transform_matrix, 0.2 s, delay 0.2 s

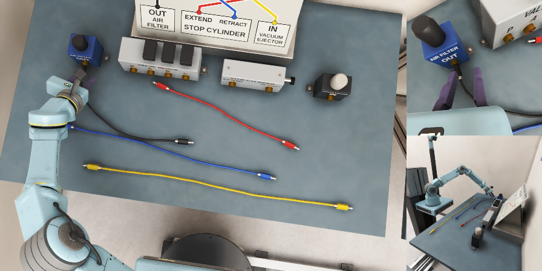R 641 404 79, 77 -19 -60, -25 -97 -1, 30. Camera 389 55 1105, 14 2 -99, 14 -99 0
matrix: 0.583 -0.249 0.774 0.641 -0.155 -0.968 -0.195 0.404 0.798 -0.007 -0.603 0.079; gripper: 0.030

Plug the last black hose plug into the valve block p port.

matrix: 0.525 -0.532 0.664 0.607 -0.335 -0.847 -0.413 0.351 0.782 -0.005 -0.623 0.081
